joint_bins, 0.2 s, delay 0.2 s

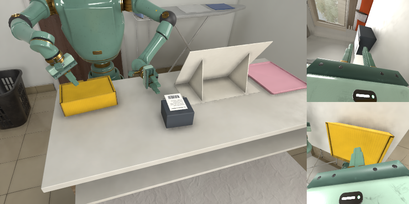R joints 97 14 -86 52 133 -98 35, 628 -62 919, -7 34 -94, 52 -79 -32, 0. L joints 94 40 -127 95 13 -93 68, 662 307 867, 95 28 -11, -11 -3 -99, 30. Torso joints 257. Base. Camera 1430 157 1400, -77 13 -62, 17 99 -1

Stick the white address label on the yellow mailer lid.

127 127 128 127 127 129 127 0 124 129 132 125 125 130 126 70 130 128 128 128
